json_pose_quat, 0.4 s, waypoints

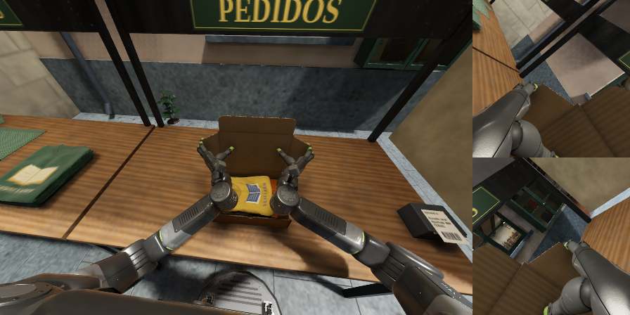R 538 -133 1056, 94 35 0, 35 -94 0, 93, tips 1 21 126, 22 127 108, 4 130 108, -12 129 106, -30 125 84. L 531 115 1055, 95 -30 0, -30 -95 0, 96, tips 0 -12 126, 22 -130 106, 4 -130 108, -12 -129 106, -31 -125 83. Base. Camera 73 9 1463, 69 8 -72, 11 -99 0
{"right": {"position": [0.538, -0.133, 1.056], "rotation": [0.127, -0.697, -0.126, -0.695], "gripper": 0.093, "thumb": [0.001, 0.021, 0.126], "index": [0.022, 0.127, 0.108], "middle": [0.004, 0.130, 0.108], "ring": [-0.012, 0.129, 0.106], "little": [-0.030, 0.125, 0.084]}, "left": {"position": [0.531, 0.115, 1.055], "rotation": [0.106, 0.700, -0.107, 0.699], "gripper": 0.096, "thumb": [0.000, -0.012, 0.126], "index": [0.022, -0.130, 0.106], "middle": [0.004, -0.130, 0.108], "ring": [-0.012, -0.129, 0.106], "little": [-0.031, -0.125, 0.083]}, "base": [0.000, 0.000, 0.000]}

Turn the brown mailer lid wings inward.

{"right": {"position": [0.535, -0.125, 1.056], "rotation": [0.100, -0.701, -0.098, -0.699], "gripper": 0.081, "thumb": [0.003, 0.029, 0.126], "index": [0.021, 0.120, 0.113], "ring": [-0.011, 0.128, 0.106], "little": [-0.030, 0.125, 0.083]}, "left": {"position": [0.528, 0.108, 1.056], "rotation": [0.078, 0.702, -0.080, 0.704], "thumb": [0.001, -0.009, 0.126], "index": [0.022, -0.124, 0.111], "little": [-0.031, -0.125, 0.084]}}
